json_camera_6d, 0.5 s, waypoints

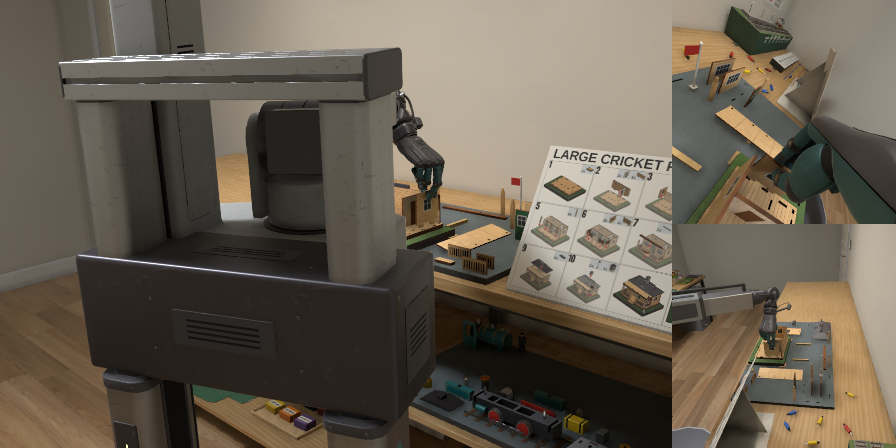R 217 -72 1772, 5 96 26, 67 16 -73, 0, tips 15 39 122, 23 54 121, 6 55 123, -8 29 65, -17 31 58. Base. Camera 550, -5 -96 -27
{"arm": {"position": [0.217, -0.072, 1.772], "rotation": [0.742, -0.213, 0.636, 0.668, 0.162, -0.726], "gripper": 0.000, "thumb": [0.015, 0.039, 0.122], "index": [0.023, 0.054, 0.121], "middle": [0.006, 0.055, 0.123], "ring": [-0.008, 0.029, 0.065], "little": [-0.017, 0.031, 0.058]}, "base": [0.000, 0.000, 0.000]}

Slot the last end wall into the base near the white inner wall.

{"arm": {"position": [0.221, -0.071, 1.778], "rotation": [0.754, -0.222, 0.619, 0.653, 0.142, -0.744], "gripper": 0.000, "thumb": [0.016, 0.047, 0.119], "index": [0.023, 0.050, 0.119], "middle": [0.006, 0.051, 0.121], "ring": [-0.008, 0.030, 0.064], "little": [-0.016, 0.031, 0.059]}, "base": [0.000, 0.000, 0.000]}
